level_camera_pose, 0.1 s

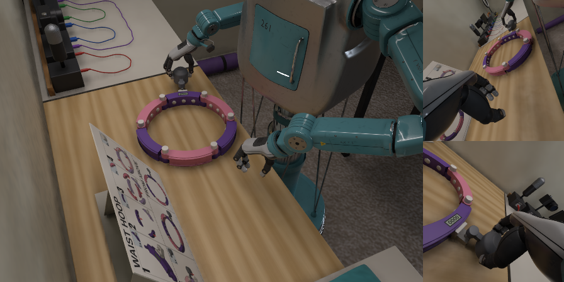R -113 839 1206, -1 100 -2, -99 -1 -11, 49, tips 15 13 125, 21 77 125, 4 78 126. L 119 779 683, 0 100 0, 87 0 -50, 32, tips 15 -23 124, 22 -70 126, 4 -71 126. Base. Camera 897, 0 70 71, 100 0 0
R472710551499600498401499489049t500500500i500500500m500500500 L530695421500600500587500450032t500500500i500500500m500500500 B500500500

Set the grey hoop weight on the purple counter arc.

R472710551499600498401499489034t500511499i499494500m500496499 Lt500501500m500501500
